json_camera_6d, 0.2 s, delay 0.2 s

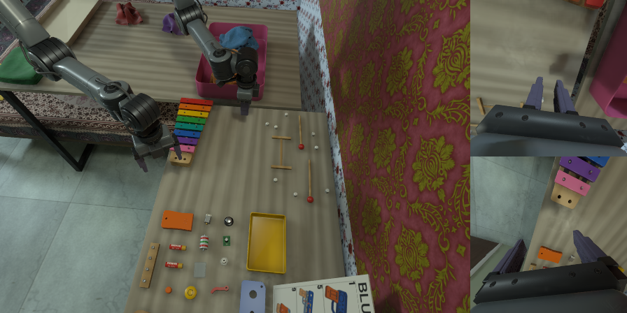R -218 11 798, 0 55 84, 91 -34 22, 94. L 37 -179 1007, 0 55 84, 14 -83 54, 25. Base. Camera 1618, 0 -55 -84
{"right": {"position": [-0.218, 0.011, 0.798], "rotation": [-0.408, -0.762, 0.503, 0.913, -0.343, 0.221], "gripper": 0.094}, "left": {"position": [0.037, -0.179, 1.007], "rotation": [-0.990, -0.119, 0.081, 0.144, -0.827, 0.544], "gripper": 0.025}, "base": [0.000, 0.000, 0.000]}

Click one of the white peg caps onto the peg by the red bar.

{"right": {"position": [-0.218, 0.011, 0.798], "rotation": [-0.408, -0.762, 0.503, 0.913, -0.343, 0.221], "gripper": 0.094}, "left": {"position": [0.110, -0.158, 1.013], "rotation": [-0.990, -0.119, 0.081, 0.144, -0.827, 0.544], "gripper": 0.028}, "base": [0.000, 0.000, 0.000]}
